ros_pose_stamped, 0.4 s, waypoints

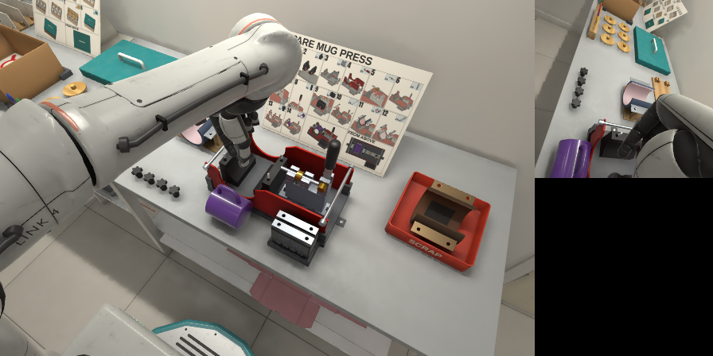R 561 51 214, -8 -17 -98, 40 90 -18, 13, tips 22 42 176, 22 91 178, 9 62 106, -14 57 94, -31 55 85. Base. Camera 223 -234 730, 50 31 -81, 51 -86 -2
pose: {position: {x: 0.5611, y: 0.0514, z: 0.2139}, orientation: {x: -0.210, y: -0.973, z: 0.090, w: 0.021}}
gripper: {position: 0.0126}
thumb: {thumb_x: 0.0215, thumb_y: 0.0425, thumb_z: 0.1765}
index: {index_x: 0.0216, index_y: 0.0906, index_z: 0.1785}
middle: {middle_x: 0.0085, middle_y: 0.0622, middle_z: 0.1055}
ring: {ring_x: -0.0140, ring_y: 0.0570, ring_z: 0.0939}
little: {little_x: -0.0307, little_y: 0.0551, little_z: 0.0850}
base: {forward: 0.0000, left: 0.0000, turn_left: 0.000}

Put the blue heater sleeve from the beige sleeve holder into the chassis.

pose: {position: {x: 0.6468, y: 0.1723, z: 0.2068}, orientation: {x: -0.056, y: -0.995, z: 0.088, w: 0.006}}
gripper: {position: 0.0127}
thumb: {thumb_x: 0.0217, thumb_y: 0.0419, thumb_z: 0.1764}
index: {index_x: 0.0213, index_y: 0.0903, index_z: 0.1784}
middle: {middle_x: 0.0083, middle_y: 0.0623, middle_z: 0.1058}
ring: {ring_x: -0.0140, ring_y: 0.0569, ring_z: 0.0940}
little: {little_x: -0.0304, little_y: 0.0552, little_z: 0.0851}
base: {forward: -0.0002, left: 0.0001, turn_left: 0.000}
